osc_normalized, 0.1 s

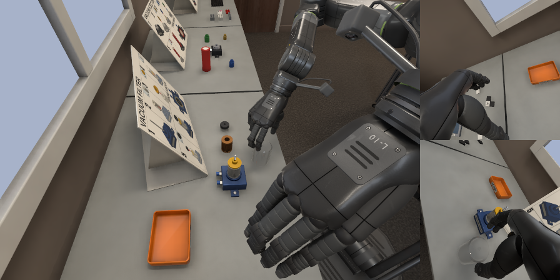R 395 -298 964, 0 0 -100, 94 34 1, 70, tips 15 4 124, 24 89 125, 6 89 125, -10 40 66, -21 39 59. L 583 -15 1201, 0 0 -100, -100 0 0, 96, tips 15 12 123, 21 -106 124, 4 -106 125, -13 -107 122, -28 -104 102. Camera 716 47 1457, -26 -62 -74, -91 42 -3

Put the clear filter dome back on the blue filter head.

[-0.004, 0.000, -0.039, 0.000, 0.000, 0.000, -0.41, 0.000, 0.000, 0.000, 0.000, 0.000, 0.000, 0.000, 0.000, 0.000, 0.000, 0.000, 0.000, 0.000, 0.000, 0.000, 0.000, 0.000, 0.000, 0.000, 0.000, 0.000, -1.00, 0.000, 0.000, 0.000, 0.000, 0.000, 0.000, 0.000, 0.000, 0.000, 0.000, 0.000, 0.000, 0.000, 0.000, 0.000]
